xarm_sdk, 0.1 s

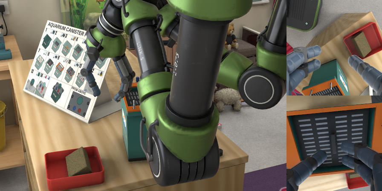R 496 -252 216, -3 5 -100, -68 73 6, 20, tips 0 -19 146, 12 18 147, -12 18 147. L 432 0 290, 0 0 -100, 98 21 0, 40, tips 0 30 146, 12 -28 146, -12 -28 147. Base. Camera -134 695 672, 51 -76 -40, -83 -55 -2
right.set_servo_cartesian([496.3, -252.2, 216.4, 176.8, 0.8, -137.3])
right.set_gripper_position(135)
right.move_thumb(0.0, -19.0, 145.8)
right.move_index(11.5, 18.1, 146.8)
right.move_middle(-11.5, 18.1, 147.0)
left.set_servo_cartesian([432.2, -0.5, 290.5, 179.8, -0.1, 102.3])
left.set_gripper_position(270)
left.move_thumb(0.0, 29.5, 145.8)
left.move_index(11.5, -27.6, 146.5)
left.move_middle(-11.5, -27.7, 146.6)
base.move(0.0, 0.0, 0.0)

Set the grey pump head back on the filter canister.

right.set_servo_cartesian([496.2, -252.0, 220.6, 176.8, 0.7, -137.3])
right.move_thumb(0.0, -19.7, 145.8)
right.move_index(11.5, 18.2, 146.8)
right.move_middle(-11.5, 18.2, 146.9)
left.set_servo_cartesian([432.2, -0.3, 294.9, 179.8, -0.1, 102.3])
left.set_gripper_position(275)
left.move_thumb(0.0, 29.9, 145.6)
left.move_index(11.5, -28.4, 146.5)
left.move_middle(-11.5, -28.2, 146.6)
base.move(0.0, -0.2, 0.0)
